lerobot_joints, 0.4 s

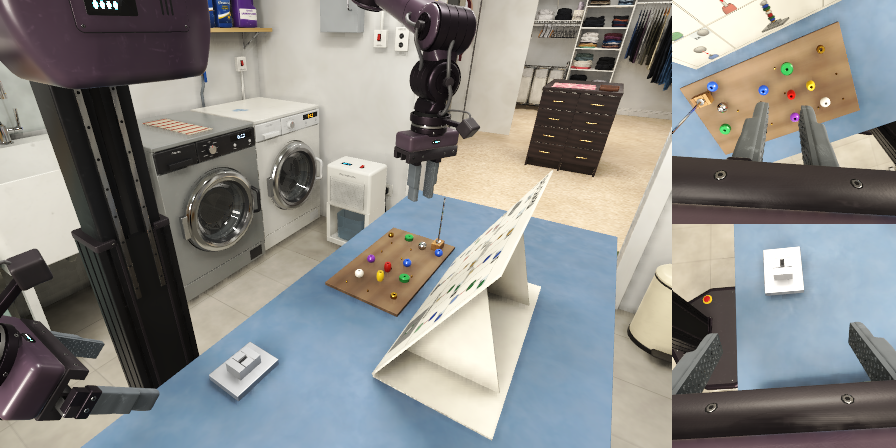R joints -13 51 -4 103 -76 1 4, 327 -223 161, 0 67 -74, 100 0 0, 110. L joints 83 64 -101 101 -73 -6 99, 443 326 224, 0 0 -100, -45 -89 0, 26. Torso joints 915. Base. Camera 704 -320 510, -52 72 -47, 81 58 0
{"right_j1.pos": -13.1, "right_j2.pos": 51.3, "right_j3.pos": -4.2, "right_j4.pos": 102.6, "right_j5.pos": -75.6, "right_j6.pos": 1.0, "right_j7.pos": 3.8, "right_grip.pos": 100, "left_j1.pos": 82.9, "left_j2.pos": 63.9, "left_j3.pos": -101.4, "left_j4.pos": 100.6, "left_j5.pos": -72.9, "left_j6.pos": -6.1, "left_j7.pos": 99.1, "left_grip.pos": 24, "t1.pos": 915.1, "forward.pos": 0.0, "left.pos": 0.0, "turn_left.pos": 0.0}

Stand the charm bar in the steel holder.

{"right_j1.pos": -13.0, "right_j2.pos": 51.3, "right_j3.pos": -4.3, "right_j4.pos": 102.5, "right_j5.pos": -75.6, "right_j6.pos": 1.0, "right_j7.pos": 3.7, "right_grip.pos": 100, "left_j1.pos": 82.0, "left_j2.pos": 67.8, "left_j3.pos": -102.5, "left_j4.pos": 97.0, "left_j5.pos": -70.7, "left_j6.pos": -5.3, "left_j7.pos": 75.9, "left_grip.pos": 24, "t1.pos": 915.9, "forward.pos": 0.0, "left.pos": 0.0, "turn_left.pos": 0.0}
